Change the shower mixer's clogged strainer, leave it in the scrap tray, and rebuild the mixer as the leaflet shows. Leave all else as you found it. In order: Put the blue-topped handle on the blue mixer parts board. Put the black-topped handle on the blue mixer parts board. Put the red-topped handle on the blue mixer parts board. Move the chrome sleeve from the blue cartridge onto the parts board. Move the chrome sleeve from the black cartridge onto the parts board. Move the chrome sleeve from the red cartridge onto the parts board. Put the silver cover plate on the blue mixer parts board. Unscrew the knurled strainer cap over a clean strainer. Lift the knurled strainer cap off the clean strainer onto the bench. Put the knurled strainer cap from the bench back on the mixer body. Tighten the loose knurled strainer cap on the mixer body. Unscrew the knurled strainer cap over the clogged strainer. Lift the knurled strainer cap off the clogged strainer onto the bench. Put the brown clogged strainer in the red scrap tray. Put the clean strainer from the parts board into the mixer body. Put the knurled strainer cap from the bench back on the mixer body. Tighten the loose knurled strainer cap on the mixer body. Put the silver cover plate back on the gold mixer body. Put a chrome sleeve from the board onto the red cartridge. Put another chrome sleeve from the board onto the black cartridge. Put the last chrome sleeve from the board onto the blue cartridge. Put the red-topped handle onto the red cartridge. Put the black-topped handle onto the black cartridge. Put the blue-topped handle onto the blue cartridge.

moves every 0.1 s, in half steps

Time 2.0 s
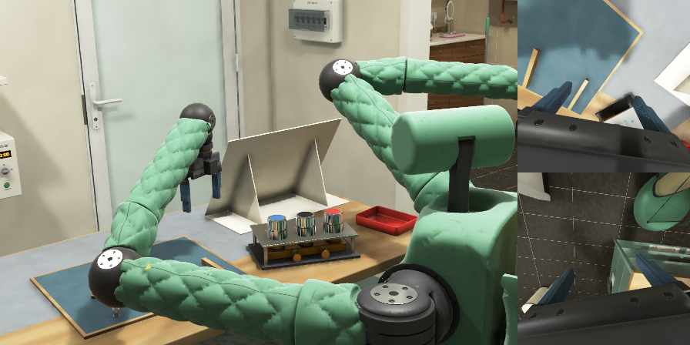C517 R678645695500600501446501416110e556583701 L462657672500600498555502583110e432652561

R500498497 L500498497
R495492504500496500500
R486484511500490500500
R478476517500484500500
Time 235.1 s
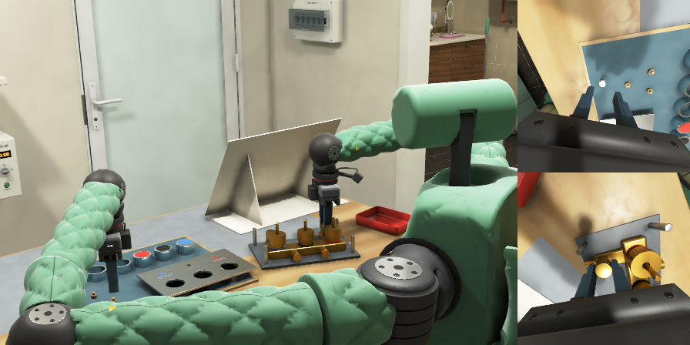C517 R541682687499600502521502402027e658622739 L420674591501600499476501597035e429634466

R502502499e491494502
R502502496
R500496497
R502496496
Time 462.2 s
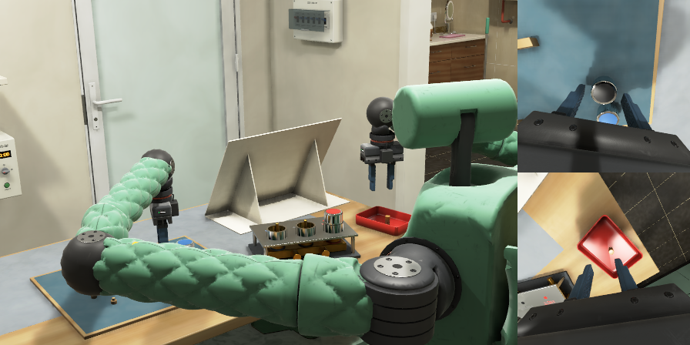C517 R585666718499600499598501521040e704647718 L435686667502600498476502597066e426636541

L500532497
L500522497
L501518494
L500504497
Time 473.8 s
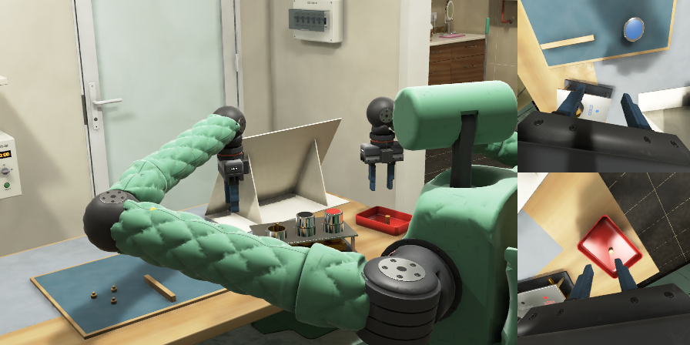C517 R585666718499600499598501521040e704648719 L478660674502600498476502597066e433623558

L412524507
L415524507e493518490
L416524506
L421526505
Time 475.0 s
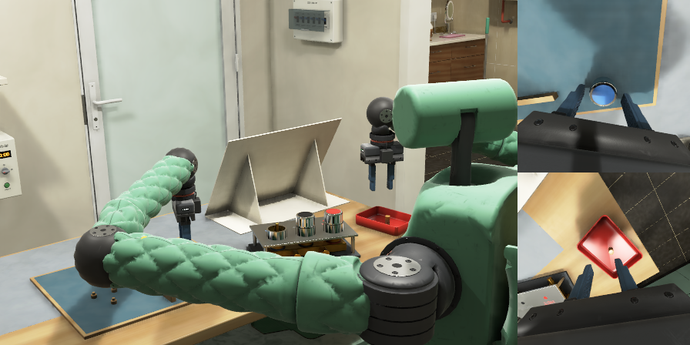C517 R585666718499600499598501521040e704647718 L449687676502600498477502597066e429638552

L500528497
L500516497
hold
hold
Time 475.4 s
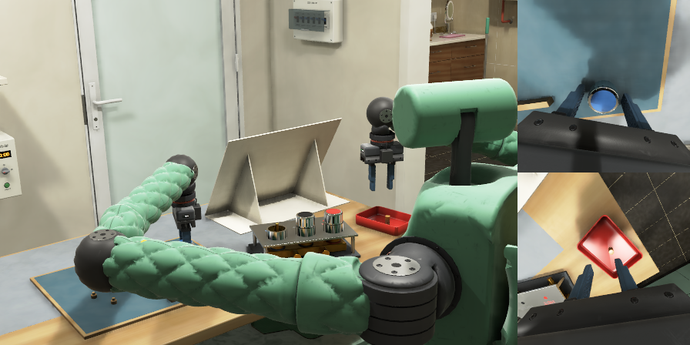C517 R585666718499600499598501521040e704647718 L448691676502600498476502597066e429640551

L500496497500500500460
L499496498500500500460
L499496498500500500460
L502496499500500500490
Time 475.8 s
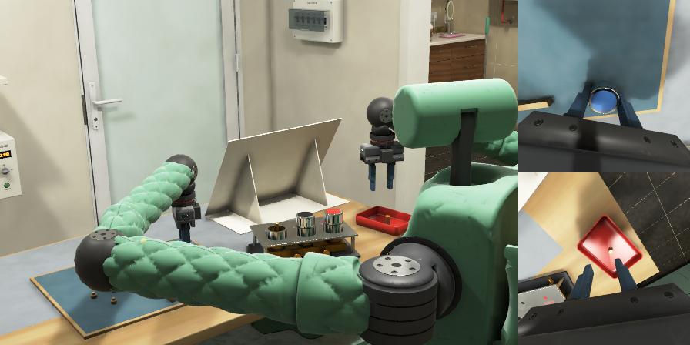C517 R585666718499600499598501521040e704647718 L448691676502600498476502597046e429640552

L503496498500500500490
L500496497502500499490
hold
hold
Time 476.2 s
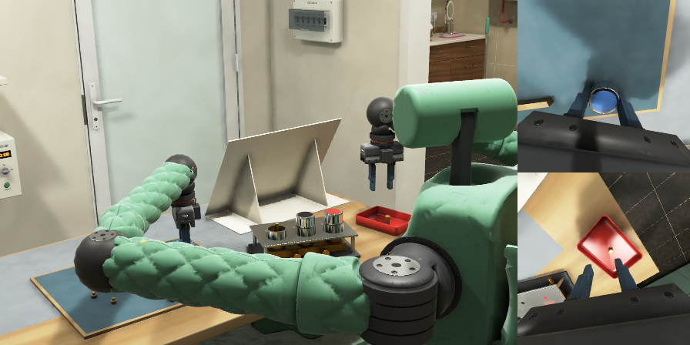C517 R585666718499600499598501521040e704647718 L448691677502600499476502597046e429640551

hold
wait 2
L500484497
L500470497
L500456497
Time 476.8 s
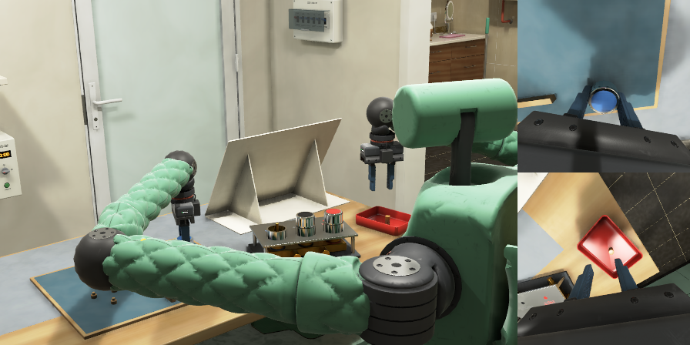C517 R585666718499600499598501521040e704647718 L448687677502600499476502597046e429639551

L503448498e505474514
L509438496
L518432494
L535438490
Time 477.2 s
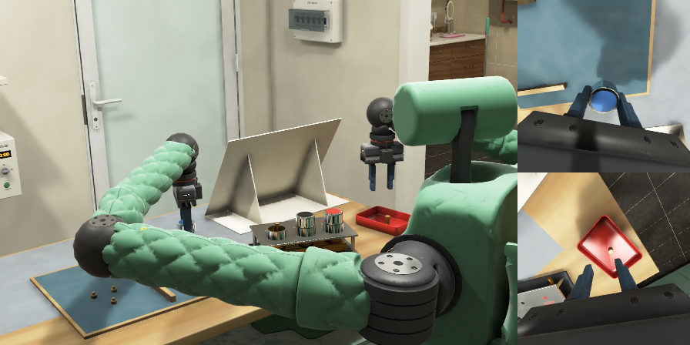C517 R585666718499600499598501521040e705646718 L451675676502600499477501597046e429632552

L551444488
L563452484
L574456481e509476516
L581460481
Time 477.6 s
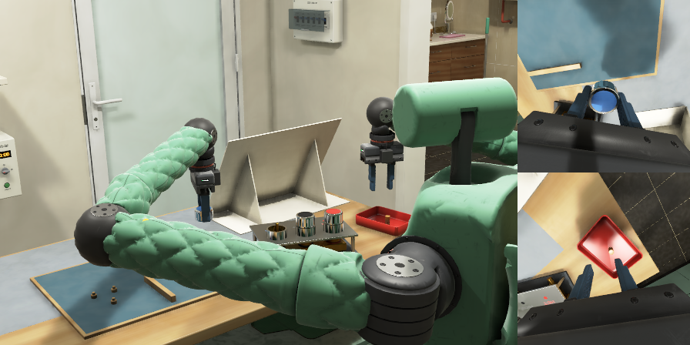C517 R585666718499600499598501521040e704647718 L464666673502600499476501597046e430627552

L584462481
L585464480500500500500
L587474476
L587478476
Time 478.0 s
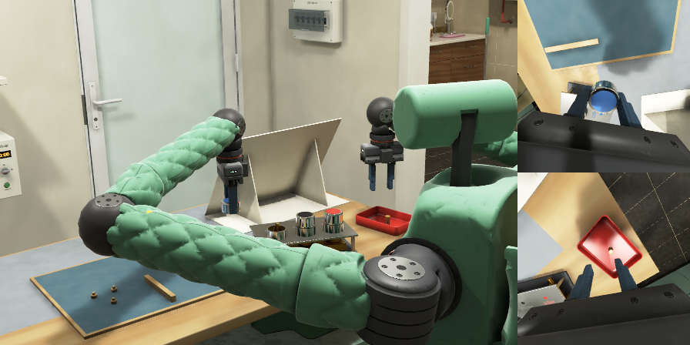C517 R585666718499600499598501521040e704647719 L482660669501600499476501597046e432623555

L584482478e512488526
L581488481
L578492480
L572498482
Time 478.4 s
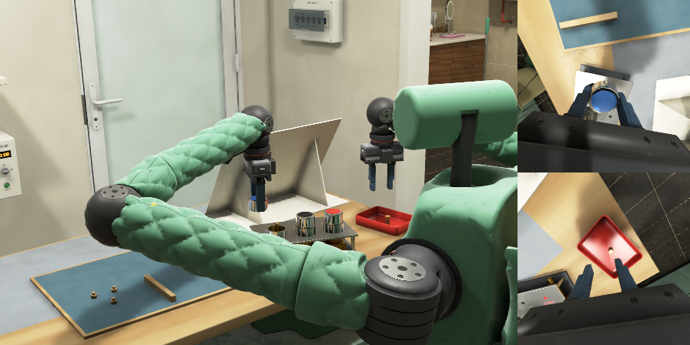C517 R585666718499600499598501521040e704648719 L499658666501600499476501597046e434620559

L563504484
L550520487
L534532492
L518536494
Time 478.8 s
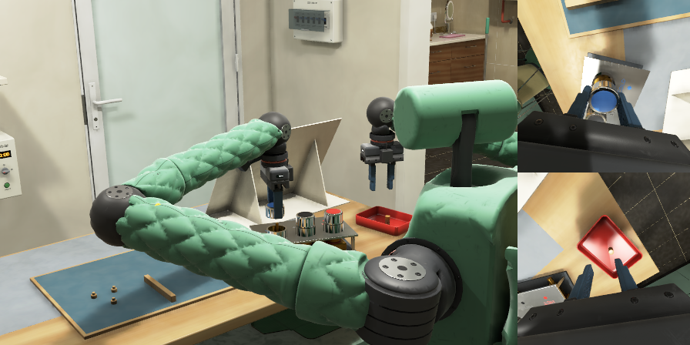C517 R585666718499600499598501521040e704648719 L509663664502600499476502597046e435622563

L506530495
L502514496
hold
hold
hold
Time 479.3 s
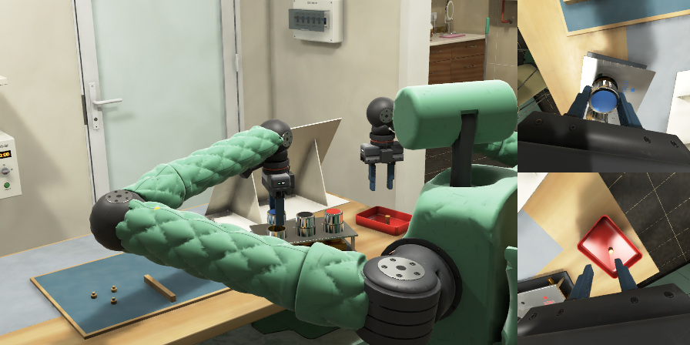C517 R585666718499600499598501521040e704648719 L509667664502600499476502597046e435624563

hold
L500498500
L501498502
hold
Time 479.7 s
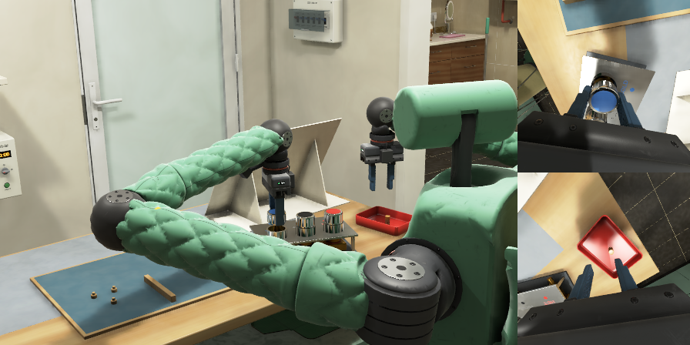C517 R585666718499600499598501521040e704648719 L509667664502600499476502597046e435624563

hold
L503498498
L503500498
L502502499
L500502497
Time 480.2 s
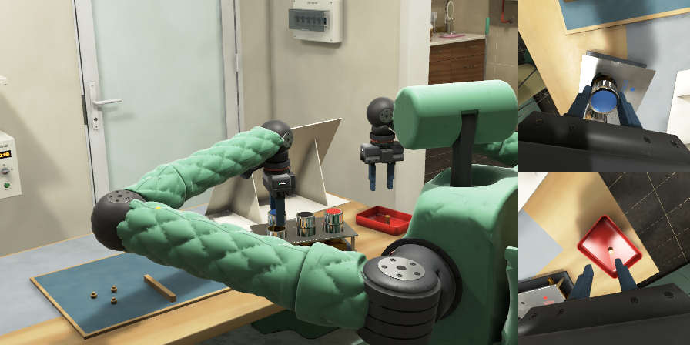C517 R585666718499600499598501521040e704648719 L509667664502600499476502597046e435625564

L500502497
L500504497
L500506497
L500498497
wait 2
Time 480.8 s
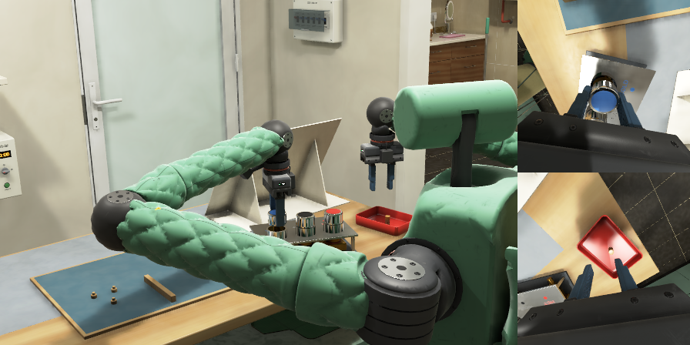C517 R585666718499600499598501521040e704648719 L509667664502600499476502597046e435625564

hold
hold
L500498497
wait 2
L499498496
hold
L499498496
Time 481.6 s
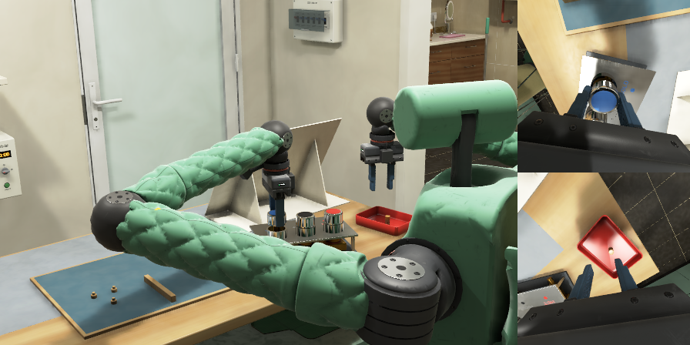C517 R585666718499600499598501521040e704648719 L509668664502600499476502597046e435625563

hold
L500498497
L502500499
hold
L502502499
L500504497
L500504497
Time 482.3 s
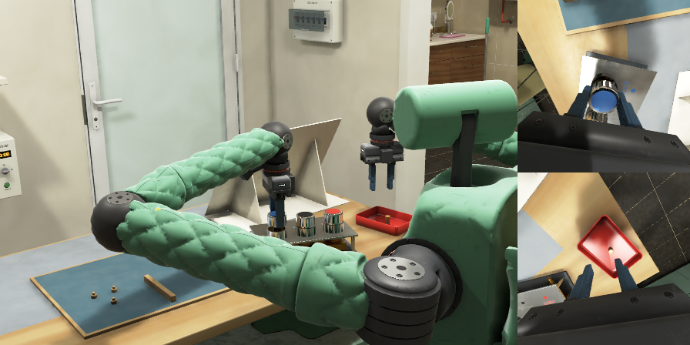C517 R585666718499600499598501521040e704648719 L509668664502600499476502597046e435625563

L500502497
L500502497
L500504497
L500504497
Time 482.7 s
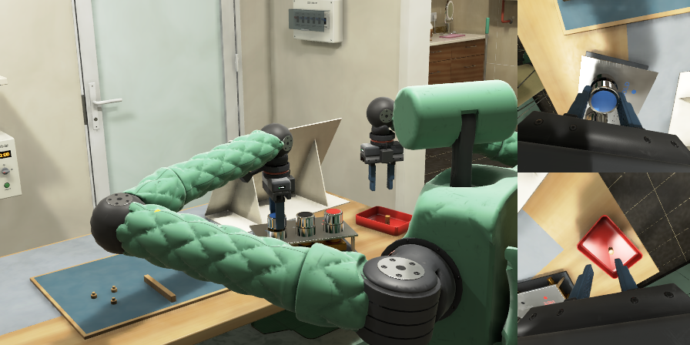C517 R585666718499600499598501521040e704648719 L509670664502600499476502597046e435626563

L499504498
L499502498
L502502499
L502502499
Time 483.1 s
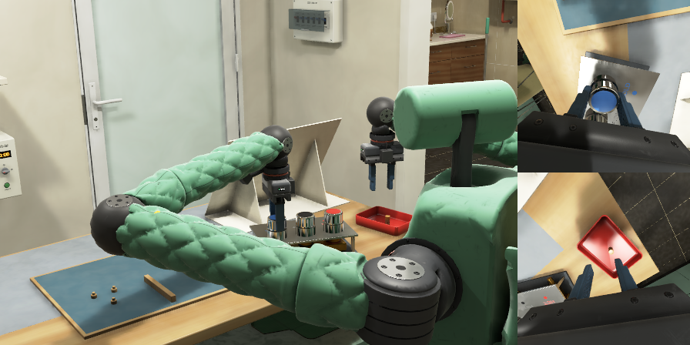C517 R585666718499600499598501521040e704648719 L509671664502600499476502597046e435627563

L502502499
hold
L500502500
hold
L500498497
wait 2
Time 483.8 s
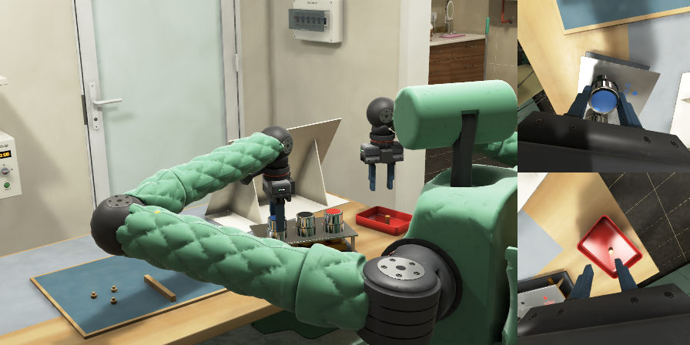C517 R585666718499600499598501521040e704648719 L509671664502600499476502597046e435627563

hold
hold
hold
L500498500
hold
L500496500
hold
L500494500
hold
L500496497
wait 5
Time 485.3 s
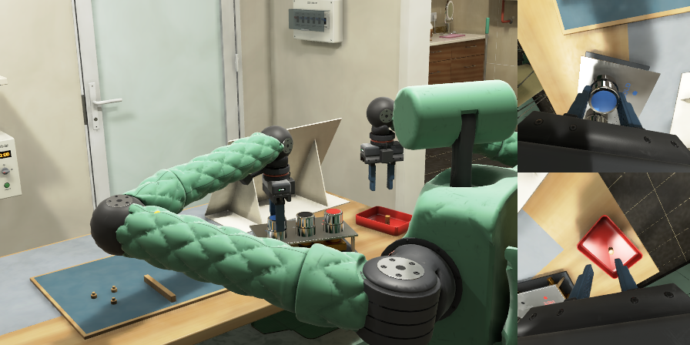C517 R585666718499600499598501521040e704648719 L509671664502600499476502597046e435627563

L499498498500500500525
hold
hold
hold
L502496496
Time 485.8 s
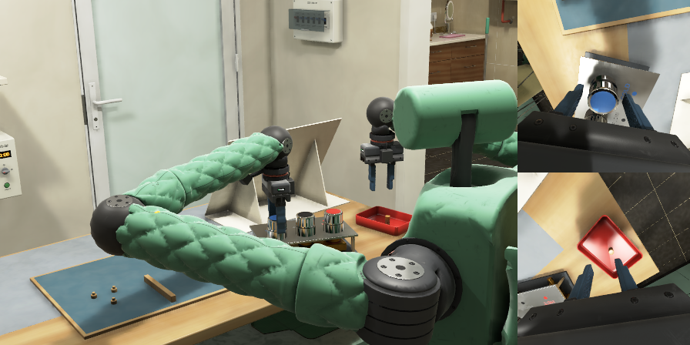C517 R585666718499600499598501521040e704648719 L509671664502600499476502597071e435627563

L503486498
L502474499
L502462499
L500454497
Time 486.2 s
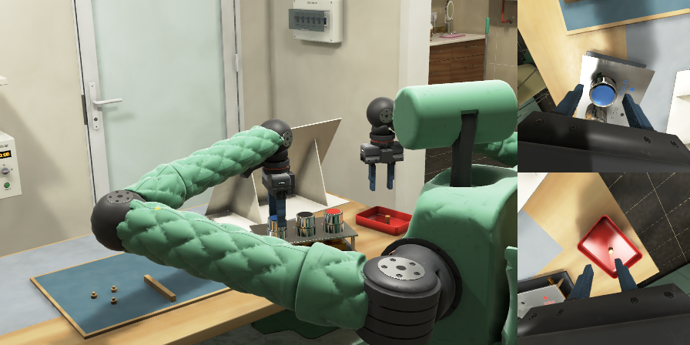C517 R585666718499600499598501521040e704648719 L509666664502600499476502597071e435625564

L500446497
L499440496
L491436489
L480438477
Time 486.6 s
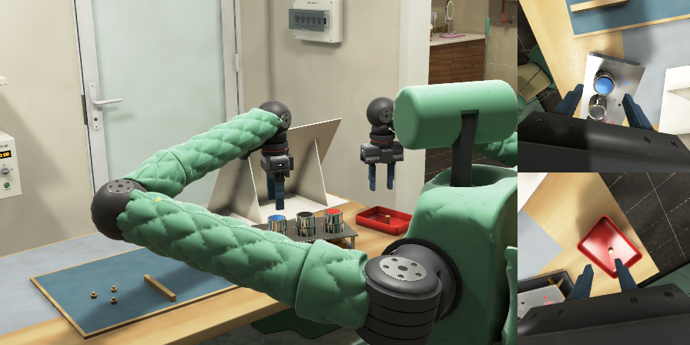C517 R585666718499600499598501521040e704648719 L508654663502600499476502597071e436619563

L462452464e490454455
L446470453e487450434
L437484445
L432494441
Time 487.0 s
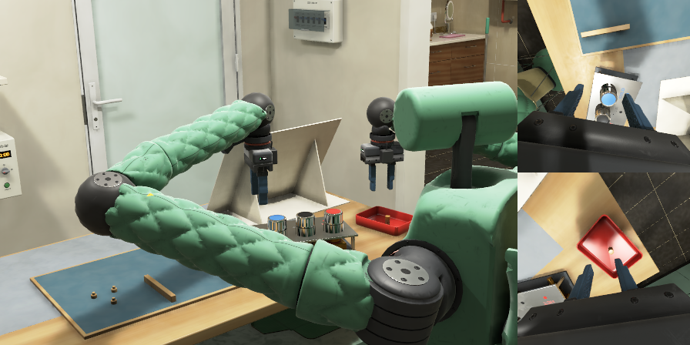C517 R585666718499600499598501521040e704648719 L497648654502600499477502597071e432611549

L431496440
L433498438e477512427
L430498435
L432498434
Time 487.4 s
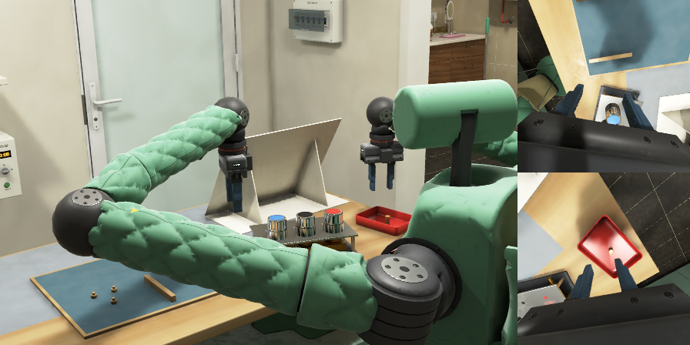C517 R585666718499600499598501521040e704647719 L482648641502600499476502597071e427613532

L433500436
L431496437
L431496437
L433496438
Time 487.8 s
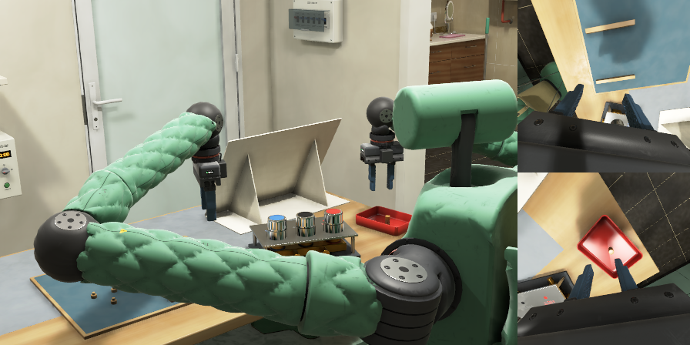C517 R585666718499600499598501521040e704648719 L468648628502600499477502597071e424617515

L431496437e497512427
L433494436
L437496437
L439498441
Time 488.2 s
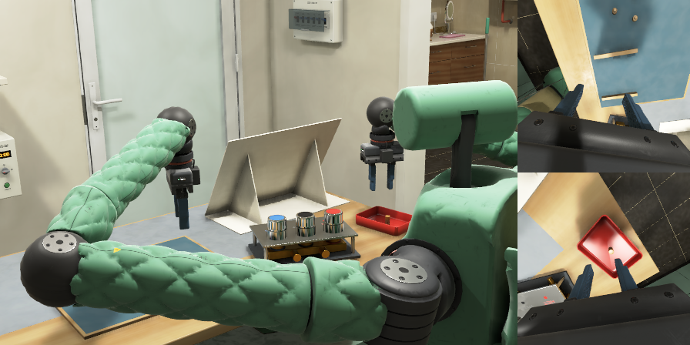C517 R585665718499600499598501521040e704648719 L454648616502600499476502597071e424620498

L442500444
L444498447
L451498452
L455498454e506508458
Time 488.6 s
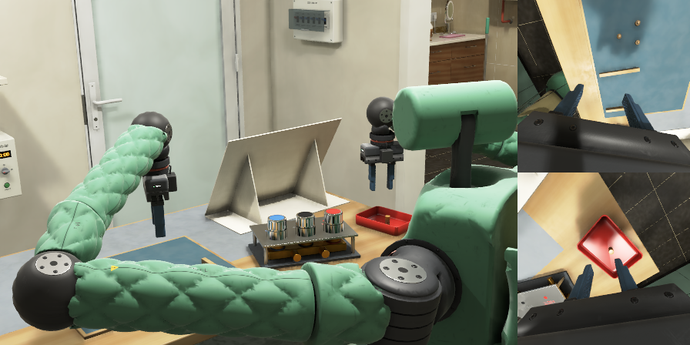C517 R585666718499600499598501521040e704648719 L443648606502600499477502597071e425623486

L457500457
L462498464
L470498470
L475496477
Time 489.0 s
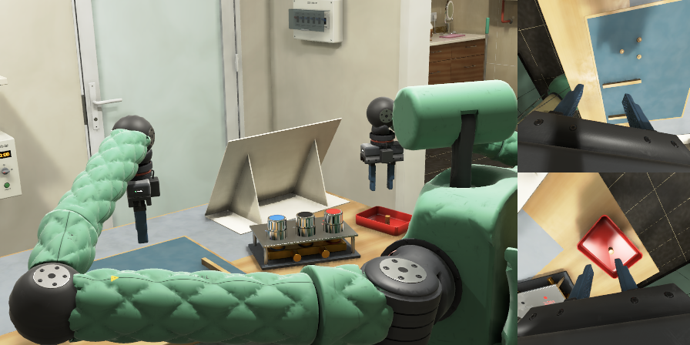C517 R585666718499600499598501521040e704648718 L435648599502600499477502597071e427624478

L485498484
L494498492
hold
hold
R507488502500500500532
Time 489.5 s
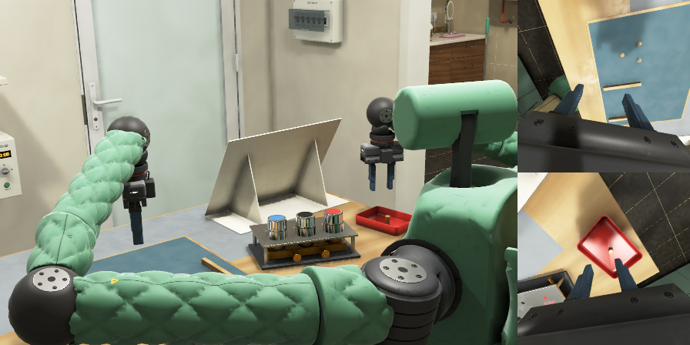C517 R585666718499600499598501521040e704648718 L433648598502600499476502597071e427624476

R512476506
R519466511
R521460514
R525454519
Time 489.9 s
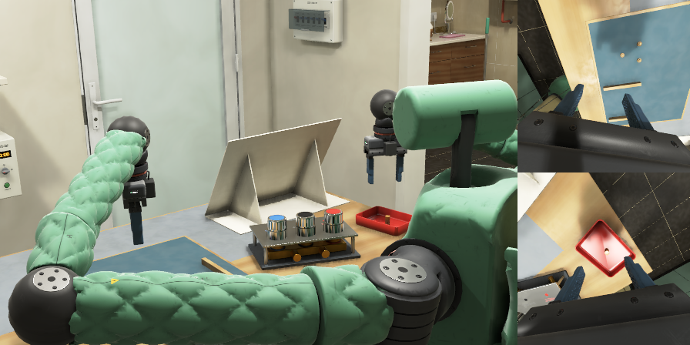C517 R588660721499600499598502521072e705648718 L434648598502600499476502597071e427624476

R530452522
R532452526
R531458524
R530466522
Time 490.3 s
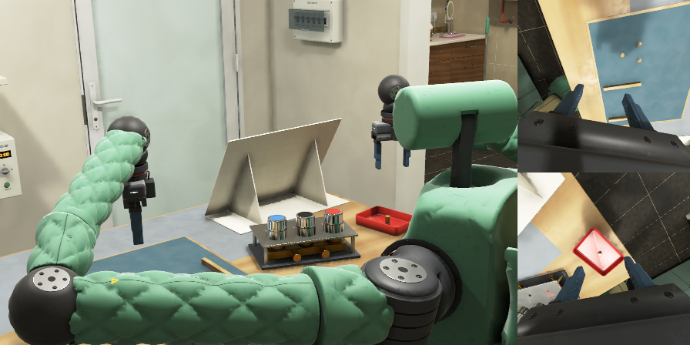C517 R594651727499600499598502521072e707649716 L434648598502600499476502597071e427624476

R526474521e510486493
R523478520e513476490
R521480517 Le499502508
R519488511e508484494
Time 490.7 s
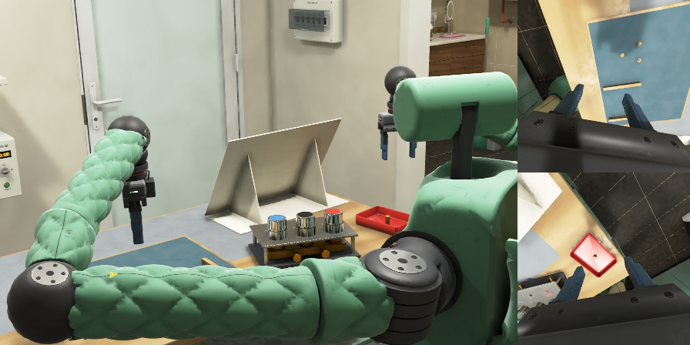C517 R599646731499600499598502521072e710647714 L434648598502600499476502597071e427623476

R508492504 Le500512510
Re498482501
Le499512508
R500492497e497484502
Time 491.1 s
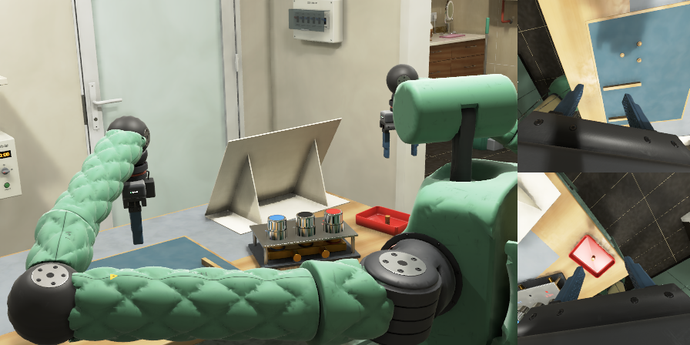C517 R600645732499600499598501521072e711646714 L433648598502600499476502597071e427623476

Le499512508
Re497486502
Le499512508
Re497484502
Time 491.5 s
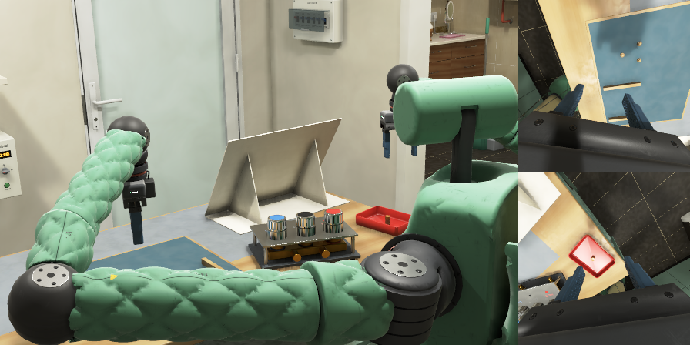C517 R600645732499600499598501521072e711646714 L433648598502600499476502597071e427623476

Le499512508
Re497484502
Le499510508
Re497486502
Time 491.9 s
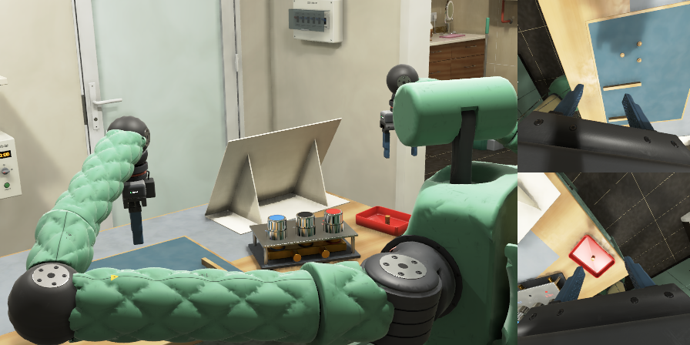C517 R600645732499600499598501521072e711646714 L433648598502600499476502597071e427623476

Le497512510
Re497486502
hold
hold
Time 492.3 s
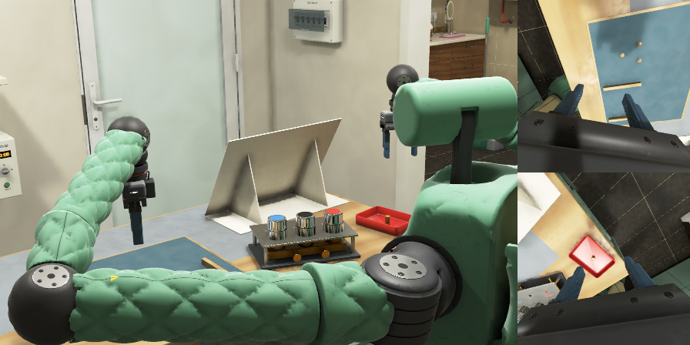C517 R600646732499600499598501521072e711645713 L433648598502600499476502597071e427623476

hold
hold
hold
hold
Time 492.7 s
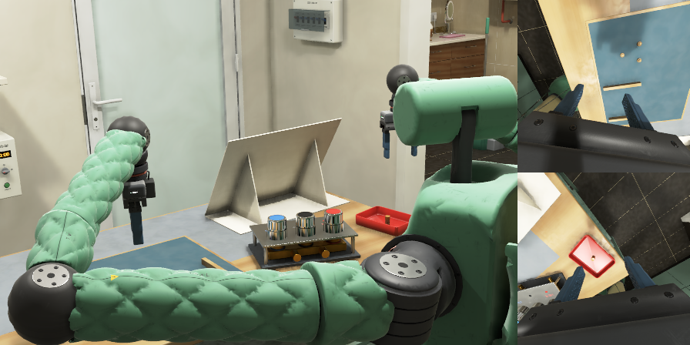C517 R600646732499600499598501521072e711645713 L433648598502600499476502597071e427623476

hold
hold
hold
hold
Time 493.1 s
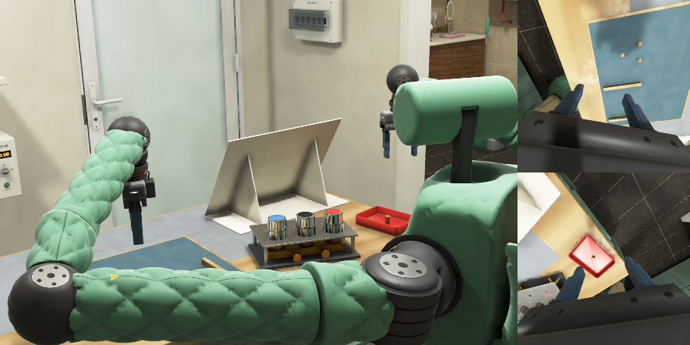C517 R600646732499600499598501521072e711645713 L434648598502600499476502597071e427623476

done
